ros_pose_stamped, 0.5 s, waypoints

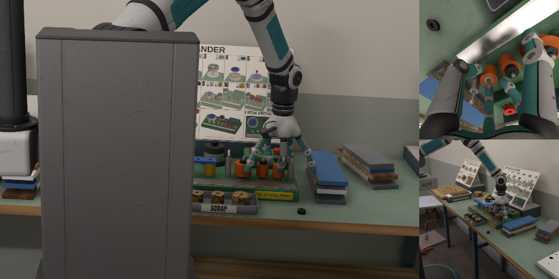R 462 -432 42, 0 -2 -100, 100 -8 0, 33, tips 0 -26 146, 89 -29 146, 15 19 147, -14 20 145, -90 -29 145. Base. Camera -1178 -19 646, 94 -12 -31, -11 -99 5
pose: {position: {x: 0.4624, y: -0.4320, z: 0.0421}, orientation: {x: 0.734, y: 0.679, z: -0.005, w: 0.006}}
gripper: {position: 0.0334}
thumb: {thumb_x: 0.0000, thumb_y: -0.0256, thumb_z: 0.1461}
index: {index_x: 0.0891, index_y: -0.0292, index_z: 0.1456}
middle: {middle_x: 0.0145, middle_y: 0.0195, middle_z: 0.1465}
ring: {ring_x: -0.0144, ring_y: 0.0196, ring_z: 0.1453}
little: {little_x: -0.0895, little_y: -0.0293, little_z: 0.1448}
base: {forward: 0.0000, left: 0.0000, turn_left: 0.000}

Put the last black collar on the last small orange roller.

pose: {position: {x: 0.4583, y: -0.4333, z: 0.0878}, orientation: {x: 0.731, y: 0.682, z: -0.005, w: 0.006}}
gripper: {position: 0.0508}
thumb: {thumb_x: 0.0000, thumb_y: -0.0334, thumb_z: 0.1461}
index: {index_x: 0.1104, index_y: -0.0358, index_z: 0.1314}
middle: {middle_x: 0.0196, middle_y: 0.0272, middle_z: 0.1465}
ring: {ring_x: -0.0195, ring_y: 0.0267, ring_z: 0.1463}
little: {little_x: -0.1101, little_y: -0.0359, little_z: 0.1317}
